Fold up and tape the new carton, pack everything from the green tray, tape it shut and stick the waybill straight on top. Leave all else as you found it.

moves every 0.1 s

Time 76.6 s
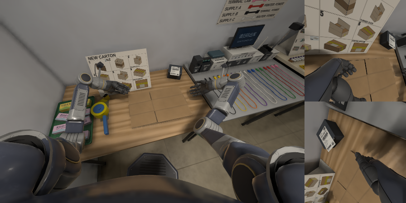C557 R565627367403517515522589541028t556604574i526641601m505653602r482645598l460623585e563616288 L460628356590537479509436423070t515495624i520410625m504410625r488410622l472408608e412619271 E503556

R535507494502510491500 L523498514484480489500
R527506496502508493500 L523498515484480489500
R515503497501505496500 L523498516484480489500
R505501499 L521498517484481489500
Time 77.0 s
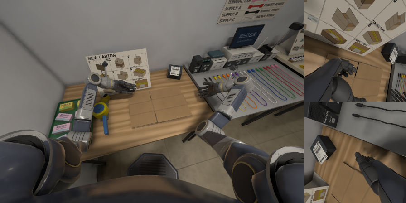C557 R575629366407525526534585540028t556604574i526641601m505653602r482645598l460623585e565618285 L470626364598519501516418445070t515495624i520410625m504410625r488410622l472408608e417621274 E503556

L518498516487483490500
R499499499 L514499513490486493500
L507499506494492496500
hold
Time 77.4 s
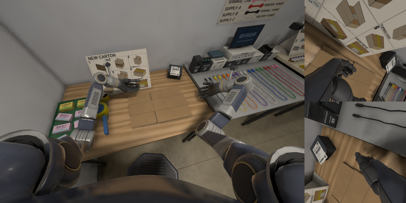C557 R575629366407525526534585539028t556604574i526641601m505653602r482645598l460623585e565618285 L475625369598510516516410459070t515495624i520410625m504410625r488410622l472408608e420621276 E503556

hold
L500499499
hold
R499500499
hold
R499499499
R499499499
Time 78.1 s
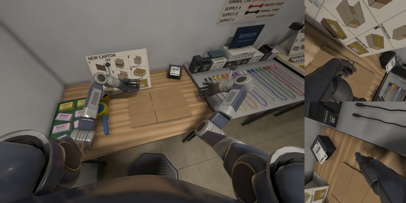C557 R574629366407525525534585539028t556604574i526641601m505653602r482645598l460623585e565618285 L475625369598510516516410459070t515495624i520410625m504410625r488410622l472408608e420621276 E503556

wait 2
Lt505498501i501497500m500499500
Lt531481499i502488498m500490501r499496500
Lt553455487i504466488m500468497r498480497l498493497
Lt551433468i505455477m500455490r497466492l494484492
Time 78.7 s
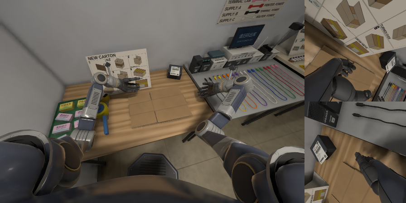C557 R574629366407525525534585539028t556604574i526641600m505653602r482645598l460623585e565618285 L475625369598510516516410459067t545479624i522396622m504398626r487404622l472407608e420621276 E503556

Lt519424455i504463477m500454481r496454479l490474482
Lt490440460m500468480r497466480l491477481
Li501493493m500485488
Lt490489493i501496496m500493493r499493493
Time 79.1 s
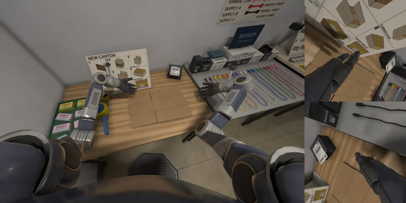C557 R574629366407525525534585539028t556604574i526641600m505653602r482645598l460623585e565618285 L475625369598510516516410459031t562400576i526359600m504350606r483358601l462380588e420621276 E503556

Lt493496499m500496496l499497497
B497498505
Lt496498499 B490490518
B480480535
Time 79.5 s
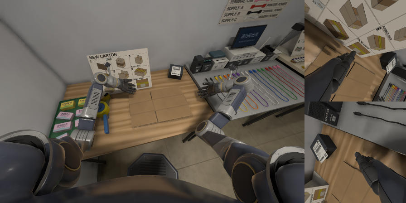C557 R574630365407526525534585539028t556604574i526641600m505653602r482645598l460623585e565618283 L475626369598510515516410459030t556396575i527356597m504346602r483355598l460377585e421621274 E503556

B471471550
B467466558
B467466560
B470470554
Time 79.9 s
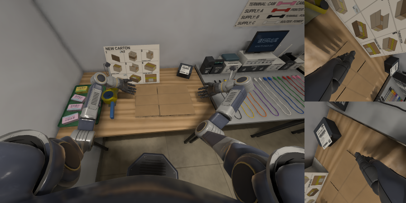C556 R574629366407525526534585540028t556604574i526641600m505653602r482645598l460623585e564618286 L475625369598510516516410459030t555396574i527356597m504346602r483355598l460377585e420621276 E503556

B477477541
B487487524
hold
hold
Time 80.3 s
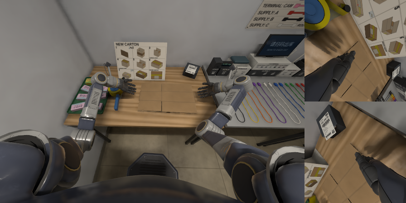C556 R574629367407525525534585540028t556604574i526641600m505653602r482645598l460623585e564618286 L475625370598511516516410459030t555396574i527356597m504346602r483355598l460377585e419621277 E503556

hold
hold
hold
hold
